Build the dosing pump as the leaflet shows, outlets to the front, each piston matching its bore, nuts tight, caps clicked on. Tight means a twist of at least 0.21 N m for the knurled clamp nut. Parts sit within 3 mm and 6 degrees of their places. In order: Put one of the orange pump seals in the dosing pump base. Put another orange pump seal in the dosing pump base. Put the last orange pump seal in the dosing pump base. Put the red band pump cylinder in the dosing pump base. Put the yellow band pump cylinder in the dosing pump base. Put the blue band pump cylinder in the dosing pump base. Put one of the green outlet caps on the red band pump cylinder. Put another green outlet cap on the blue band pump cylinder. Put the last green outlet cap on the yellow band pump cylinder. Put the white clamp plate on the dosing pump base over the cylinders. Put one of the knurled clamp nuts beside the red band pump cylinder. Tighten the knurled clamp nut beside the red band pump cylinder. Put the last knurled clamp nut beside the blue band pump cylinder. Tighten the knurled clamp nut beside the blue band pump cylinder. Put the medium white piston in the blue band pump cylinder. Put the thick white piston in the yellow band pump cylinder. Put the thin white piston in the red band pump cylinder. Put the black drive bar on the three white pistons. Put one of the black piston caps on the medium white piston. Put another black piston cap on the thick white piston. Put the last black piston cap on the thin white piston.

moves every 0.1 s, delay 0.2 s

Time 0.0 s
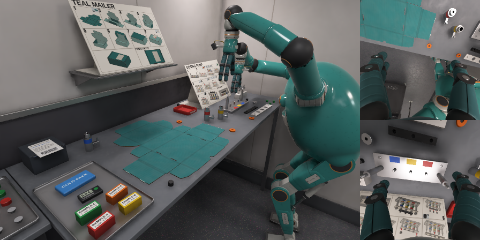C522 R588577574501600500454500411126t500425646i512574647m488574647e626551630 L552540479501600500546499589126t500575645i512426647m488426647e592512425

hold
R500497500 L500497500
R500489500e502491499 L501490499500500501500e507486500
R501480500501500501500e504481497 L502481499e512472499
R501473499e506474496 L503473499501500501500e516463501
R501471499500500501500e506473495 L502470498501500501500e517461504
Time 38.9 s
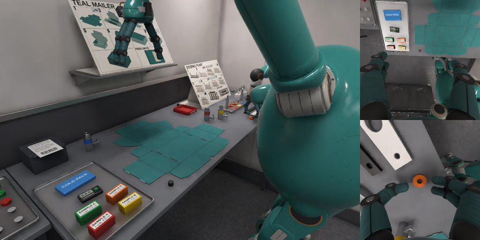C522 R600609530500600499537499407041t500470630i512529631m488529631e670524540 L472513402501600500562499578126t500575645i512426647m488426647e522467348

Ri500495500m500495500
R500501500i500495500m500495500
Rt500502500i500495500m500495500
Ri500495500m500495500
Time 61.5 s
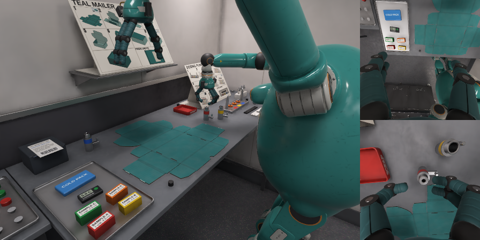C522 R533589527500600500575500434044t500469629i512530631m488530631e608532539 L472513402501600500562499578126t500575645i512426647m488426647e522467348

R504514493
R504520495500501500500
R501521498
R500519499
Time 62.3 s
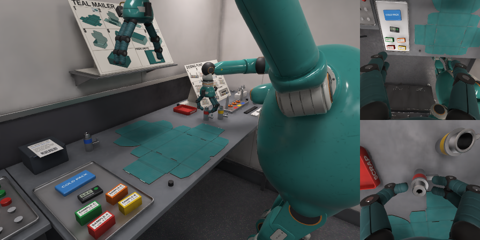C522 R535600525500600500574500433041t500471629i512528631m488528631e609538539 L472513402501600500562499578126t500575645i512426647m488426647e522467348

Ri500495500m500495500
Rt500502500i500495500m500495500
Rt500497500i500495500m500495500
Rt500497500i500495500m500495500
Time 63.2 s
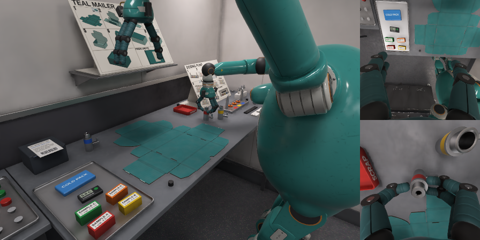C522 R535600525500600500574500433028t500473630i512519631m488516631e609539538 L472513401501600500562499578126t500575645i512426647m488426647e522467348

R500498500m500493496
R500488501t500509496
R501477501t500510496i500491496m500491496
R503471503t500511495i500489495
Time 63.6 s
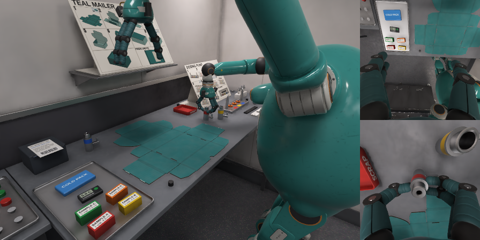C522 R535600525500600500574500433024t500477629i512518631m488516630e609539538 L472513402501600500562499578126t500575645i512426647m488426647e522467348

R507470507t500512494i500488494m500490495
R514471516t500513494m500489495
R521472523500499500500
R528476530
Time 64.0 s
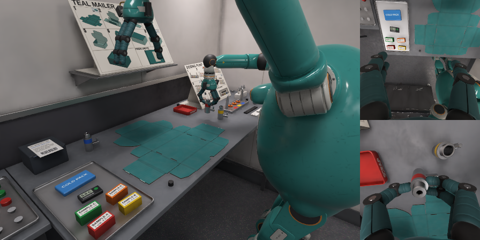C522 R537588527499600500574501433023t500477629i512518631m488516631e611533540 L472513401501600500562499578126t500575645i512426647m488426647e522467348

R532479535499498500500
R534482536
R534481536500499499500
R534481536500499499500
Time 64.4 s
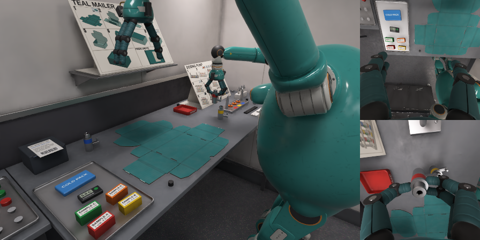C522 R549579541499600500576500435023t500477630i512518631m488516631e623527544 L472513402501600500562499578126t500575645i512426647m488426647e522467348

R534481536500499500500
R534482537500498500500
R534484536
R531496534500499499500
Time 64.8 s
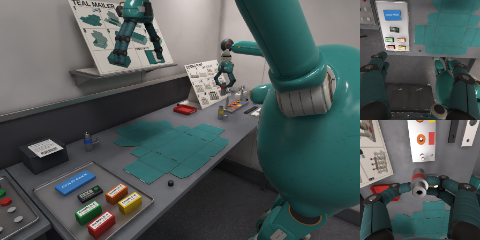C522 R562572555499600500577500436023t500477630i512518631m488516631e637522545 L472513402501600500562499578126t500575645i512426647m488426647e522467348

R527511529500499499500
R518527519e513505500
R509536509e507509500
R502536502e502512501
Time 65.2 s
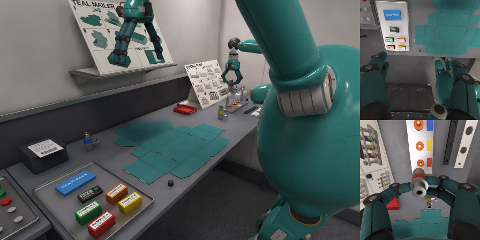C522 R577572571500600499578500438023t500477630i512518631m488516631e646520545 L472513402501600500562499578126t500575645i512426647m488426647e522467348

R500528500e501510500
R500517499
hold
R500499500
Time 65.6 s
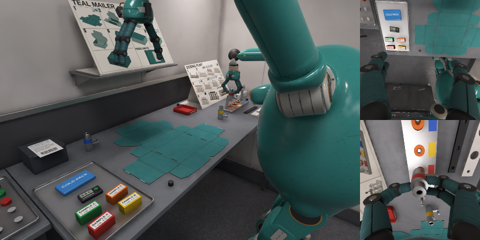C522 R578587572500600499578500438023t500477630i512518631m488516631e648525545 L472513402501600500562499578126t500575645i512426647m488426647e522467348

hold
hold
hold
R501501497498499500500
R501503495496499501500
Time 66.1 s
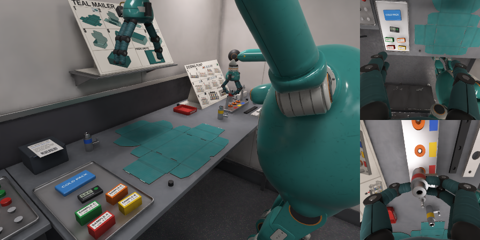C522 R578588572500600500578500438023t500477630i512518631m488516631e648525545 L472513402501600500562499578126t500575645i512426647m488426647e522467348

R501505496496499501500
R501505498
R500506499
R500506500
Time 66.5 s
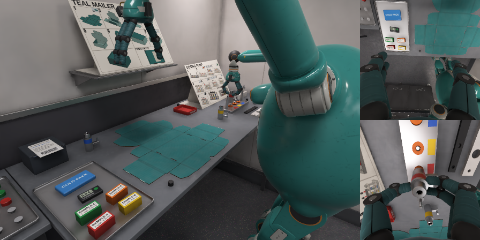C522 R578589571499600496579498439023t500477630i512518631m488516631e648526545 L472513402501600500562499578126t500575645i512426647m488426647e522467348

R500508500
R500509499
R500505499
R500501500
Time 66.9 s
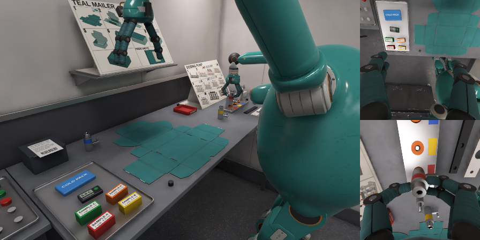C522 R578593571499600495579498439023t500477630i512518631m488516631e648528545 L472513402501600500562499578126t500575645i512426647m488426647e522467348

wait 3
Rt500507497i500493497m500495497
R500500500t500500501i500499500m500499500
Rt500498500i500501500m500501500
R500498500t500497500i500503500m500503500
R500489500t500496500i500504500m500505500
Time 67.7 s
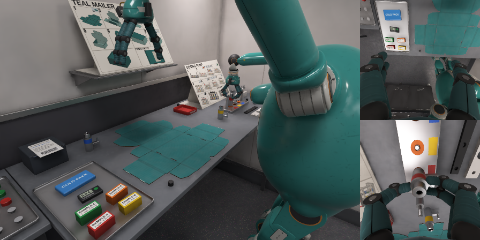C522 R578594571499600495579498439024t500476630i512519631m488516631e648528545 L472513402501600500562499578126t500575645i512426647m488426647e522467348

R500481500t500493499i500509499m500512499
R500485500m500511500
Rt500498500
Rt500501500m500503500
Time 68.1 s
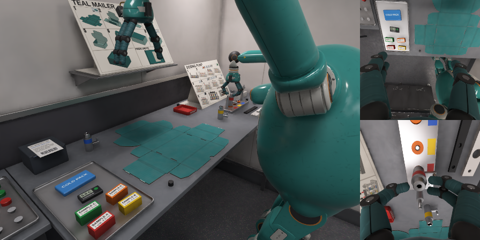C522 R578589571499600495579498439037t500470630i512525631m488523631e648526545 L472513402501600500562499578126t500575645i512426647m488426647e522467348

R500500500
hold
hold
R498488496t500499500i500501500m500502500
R494479489
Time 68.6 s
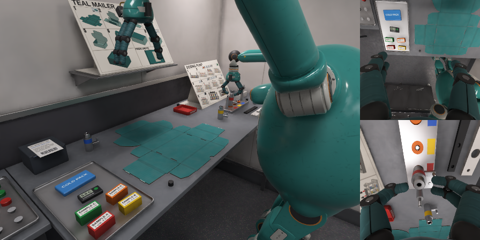C522 R578588571499600495579498439041t500470629i512529630m488528631e648526545 L472513402501600500562499578126t500575645i512426647m488426647e522467348

R486484477501498500500
R480497466502496499500i500501500
R477504461502496499500
R477507461501497500500
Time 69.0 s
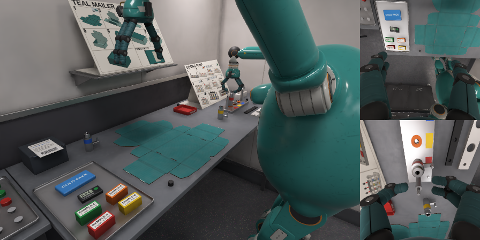C522 R575583565499600496580498440043t500469629i512529630m488530631e648524545 L472513402501600500562499578126t500575645i512426647m488426647e522467348

R477508461501497500500
R477508460501496500500
R477507461501496500500
R478507462501496500500
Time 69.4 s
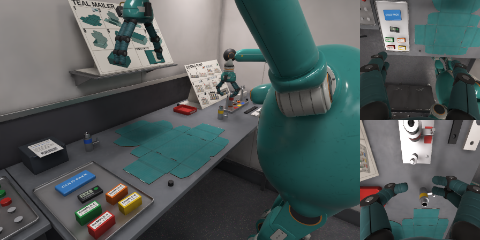C522 R565585548500600498583499444044t500469629i512530631m488530631e641527546 L472513402501600500562499578126t500575645i512426647m488426647e522467348

R482506469501497500500
R487505477500498500500e484502498
R493502488500499501500
hold
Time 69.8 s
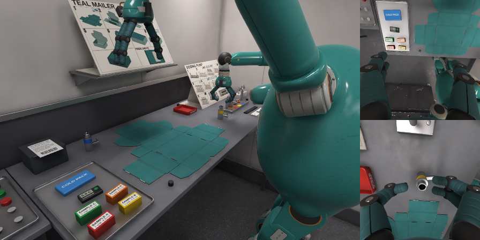C522 R556588532500600500586500449044t500469629i512530631m488530631e630530545 L472513402501600500562499578126t500575645i512426647m488426647e522467348

hold
hold
hold
R501509498500499500500
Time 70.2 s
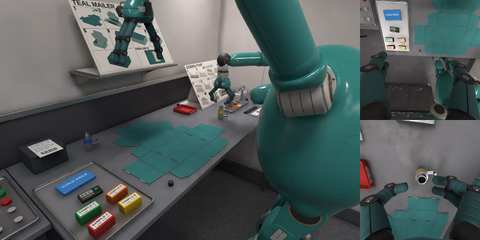C522 R554589529500600500586500449044t500469629i512530631m488530631e628530545 L472513402501600500562499578126t500575645i512426647m488426647e522467348

R503517496
R503521497500499499500
R501520499
R500518500
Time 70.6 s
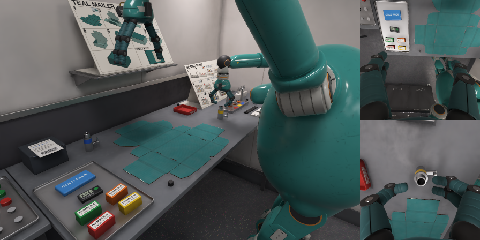C522 R555592529500600500587500450044t500469629i512530631m488530631e629532545 L472513402501600500562499578126t500575645i512426647m488426647e522467348

R500513500t500505500i500496500m500496500
R500507500t500506500i500495500m500495500
R500504500i500495500m500495500
Rt500503500i500495500m500495500
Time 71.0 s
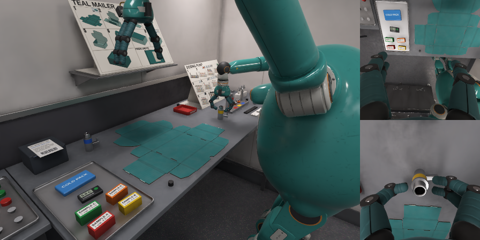C522 R555600528500600500587500450043t500470629i512529631m488530631e628535544 L472513402501600500562499578126t500575645i512426647m488426647e522467348

Rt500502500i500495500m500495500
Ri500495500m500495500
Rt500502500i500495500m500495500
Rt500498500i500495500m500495500
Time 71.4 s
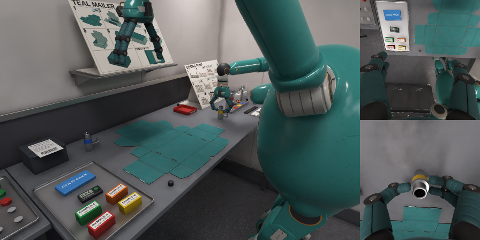C522 R555601528500600500587500450031t500475629i512523630m488523631e628536544 L472513402501600500562499578126t500575645i512426647m488426647e522467348

Ri500500501m500495500
Ri500501500m500495500
Rt500506498i500496498m500497498
R500498500t500509497i500493497m500495497
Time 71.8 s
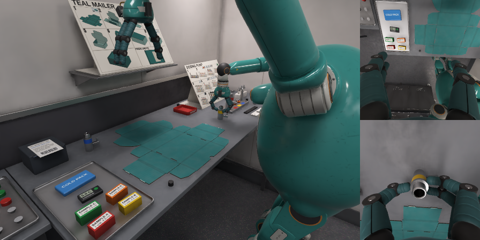C522 R555601528500600500587500450028t500474630i512520631m488518631e628536544 L472513402501600500562499578126t500575645i512426647m488426647e522467348

R500489500t500507498i500495498m500497498
R500477500t500507497i500494498m500494497
R499470500t500508497i500492497m500494497
R499468500t500509496i500491496m500493497
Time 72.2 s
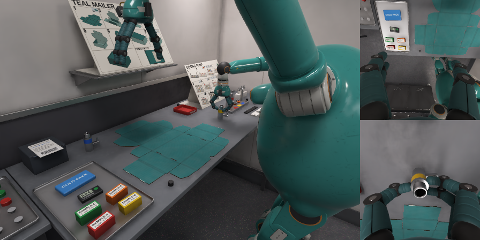C522 R555598528500600500587500450024t500477629i512519631m488516630e628535544 L472513402501600500562499578126t500575645i512426647m488426647e522467348

R500469500t500511495i500490495m500492496
R500470500t500512494m500491496
R501471501t500513493i500489494m500490495
R502471503
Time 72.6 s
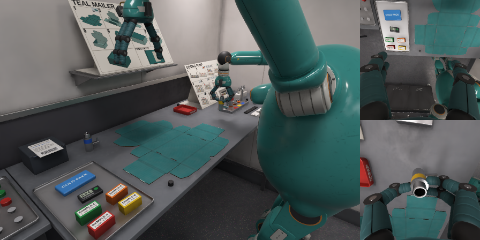C522 R555585529500600500587500451023t500477630i512519631m488516630e629529545 L472513402501600500562499578126t500575645i512426647m488426647e522467348

R504472507i500488494
R507475512
R513479523499502500500
R520484533499504500500
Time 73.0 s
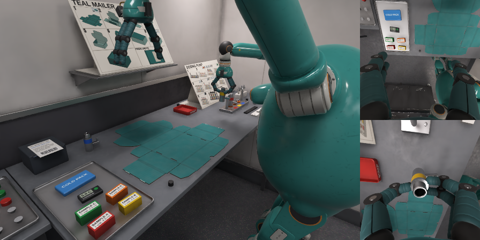C522 R557573531500600500587500451023t500477630i512519631m488516630e630523545 L472513402501600500562499578126t500575645i512426647m488426647e522467348

R524493541500504500500
R526499544500503500500
R527501545500504500500
R527501545501504500500
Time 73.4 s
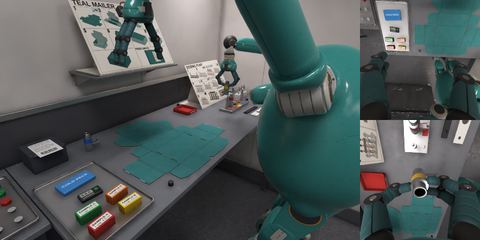C522 R565568546500600500585500447023t500477630i512519631m488516630e638520545 L472513402501600500562499578126t500575645i512426647m488426647e522467348

R527502545501504500500
R527503545500504500500
R526507544500504500500
R524513541501504500500
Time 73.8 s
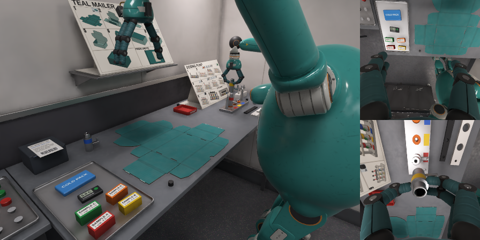C522 R577569566500600500581500442023t500477630i512519631m488516630e648519545 L472513402501600500562499578126t500575645i512426647m488426647e522467348

R519524531
R512532521
R506533510500500499500
R502528504e499507500
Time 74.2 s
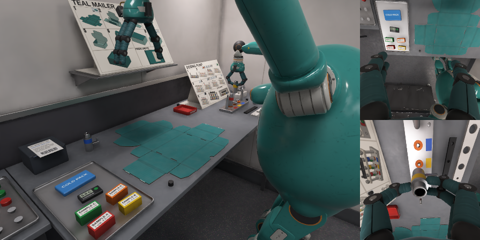C522 R586578581500600500579500438023t500477630i512519631m488516631e652521544 L472513402501600500562499578126t500575645i512426647m488426647e522467348

R500516501m500491496
hold
R500499499
hold
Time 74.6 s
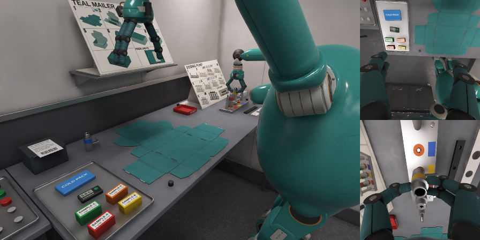C522 R587588584500600500578500438023t500477630i512519631m488516631e651524545 L472513402501600500562499578126t500575645i512426647m488426647e522467348

hold
R500500499497500500500
R500502498494500501500
R500504498
R500505498498500500500
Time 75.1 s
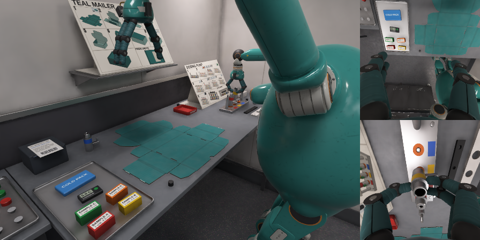C522 R587588583500600498578499438023t500477630i512519631m488516631e651525545 L472513402501600500562499578126t500575645i512426647m488426647e522467348

R500505499
R500506499
R500508500
R500510500
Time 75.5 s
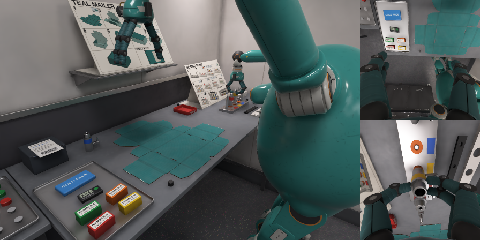C522 R587590583499600494578497438023t500477630i512519631m488516631e650526545 L472513402501600500562499578126t500575645i512426647m488426647e522467348

R500506500
hold
hold
hold
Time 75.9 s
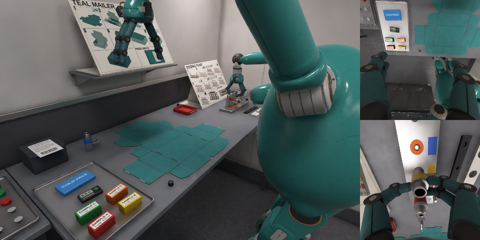C522 R587594583499600494578497438023t500477630i512519631m488516631e650528545 L472513402501600500562499578126t500575645i512426647m488426647e522467348

hold
R500500499t500507497i500493497m500496498
Rt500501500i500499500m500499500
Rt500498500i500501500m500502500
R500498500t500497500i500503500m500503500
R500489500t500496500i500504500m500505500
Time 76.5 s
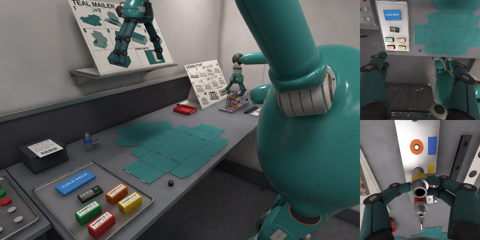C522 R587594582499600494578497438024t500477630i512519631m488516631e650528545 L472513402501600500562499578126t500575645i512426647m488426647e522467348

R500481500t500493500i500509500m500511500
R500485500
Rt500498500
Ri500502499
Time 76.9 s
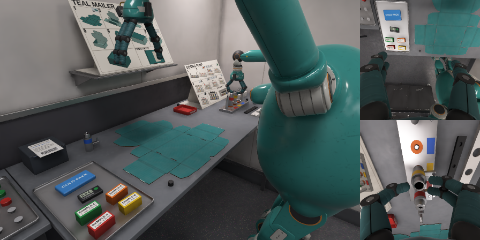C522 R587589582499600494578497438036t500471630i512525631m488523631e650526545 L472513402501600500562499578126t500575645i512426647m488426647e522467348

hold
hold
R500499500
hold
hold
